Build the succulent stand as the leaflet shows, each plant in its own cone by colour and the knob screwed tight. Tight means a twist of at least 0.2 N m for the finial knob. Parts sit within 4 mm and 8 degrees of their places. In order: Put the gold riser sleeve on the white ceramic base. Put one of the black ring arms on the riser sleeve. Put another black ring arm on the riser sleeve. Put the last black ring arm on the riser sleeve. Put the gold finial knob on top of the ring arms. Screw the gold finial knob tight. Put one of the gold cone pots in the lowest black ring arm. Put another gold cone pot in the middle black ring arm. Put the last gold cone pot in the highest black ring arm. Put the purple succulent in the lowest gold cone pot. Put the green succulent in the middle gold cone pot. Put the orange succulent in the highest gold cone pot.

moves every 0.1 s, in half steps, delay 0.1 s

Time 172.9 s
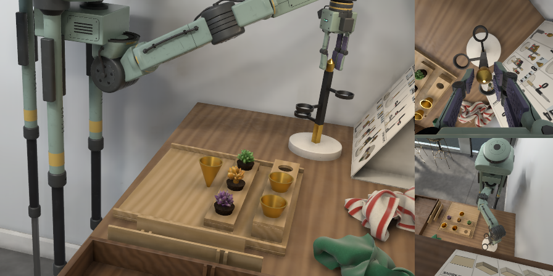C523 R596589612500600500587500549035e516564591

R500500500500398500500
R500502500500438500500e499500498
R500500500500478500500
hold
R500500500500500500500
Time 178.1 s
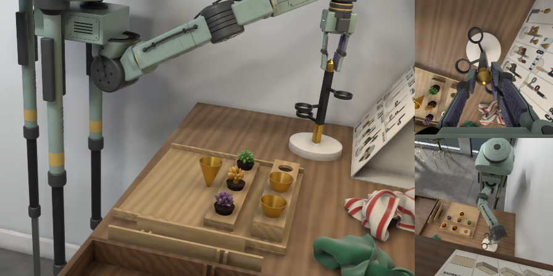C523 R597589612501600500599499511025e516563591

R498494501501532502500
R498494501501534502500
R498494501500534500500
R498494501500534500500
R500494500500534500500
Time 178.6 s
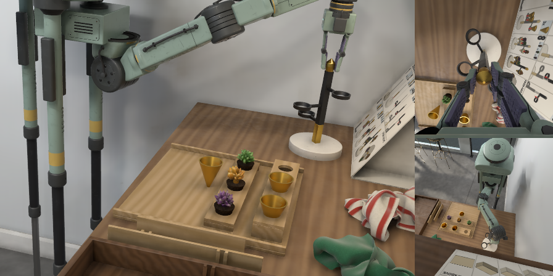C523 R597589612500600500599500483025e516563591

R500494500500530500500
R498494501500520500500
hold
hold
R498494501500500500521
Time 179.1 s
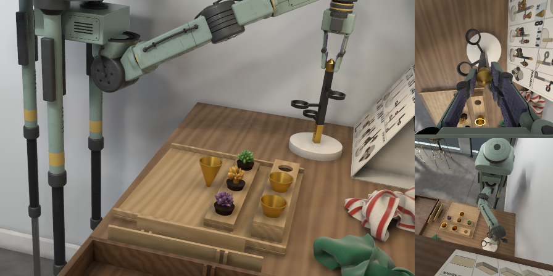C523 R597589612500600500593500464025e516563592

hold
hold
hold
hold
R500502500
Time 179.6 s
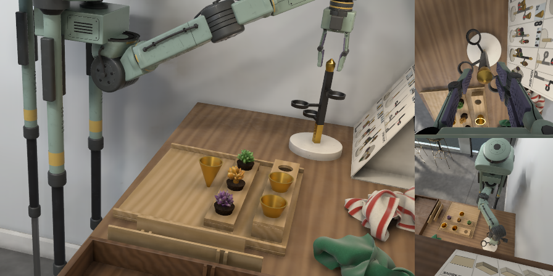C523 R597588612500600500593500464046e516563592

hold
hold
hold
R490494482500500500505e489490489
R480490463498500501507
R465488441497496499500
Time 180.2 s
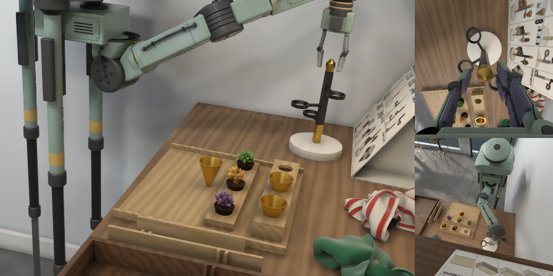C523 R595588610500600500593500464047e515563591

R454488430497490499508
R445492425497482499500e448492416
R446496433496474500505
R448502442493470499500
R446504442493470499505e448506433
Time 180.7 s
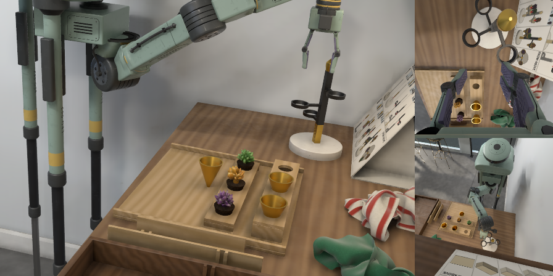C523 R583586592502600496598497479061e503559573

R443504441494470500500
R443506441494470500505
R445510445493470499500
R443512446494470500505
R443514446494472500500e436508455
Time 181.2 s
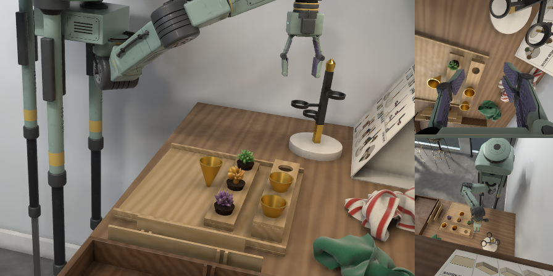C523 R567588577506599491600494508070e487561556

R444514448493472499505
R440518449493470499500
R439520452494470500504
R440524454494470500500
R440526454493472499500e427526465
